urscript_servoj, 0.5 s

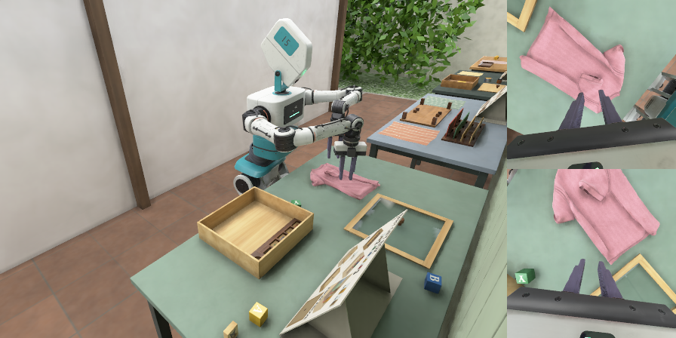R joints 94 32 -86 87 93 -97 -66, 509 -159 114, 0 0 -100, 86 51 0, 32. L joints 98 17 -88 104 99 -92 32, 380 13 115, 0 0 -100, -83 -56 0, 36. Torso joints 292. Base. Camera 860 -1332 801, -52 70 -48, 81 59 -3
servoj([1.6418, 0.5645, -1.4965, 1.5153, 1.6259, -1.6894, -1.1456]) # right
rq_move(191) # right
servoj([1.7116, 0.2902, -1.5360, 1.8198, 1.7223, -1.6131, 0.5629]) # left
rq_move(184) # left
set_torso([0.292])
set_base([0.000, 0.000, 0.0000])

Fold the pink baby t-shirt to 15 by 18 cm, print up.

servoj([1.6005, 0.5051, -1.5147, 1.4326, 1.5846, -1.6454, -1.4517]) # right
servoj([1.6994, 0.1345, -1.5637, 1.7329, 1.7041, -1.5693, 0.9438]) # left
set_torso([0.297])
set_base([0.000, 0.000, 0.0004])
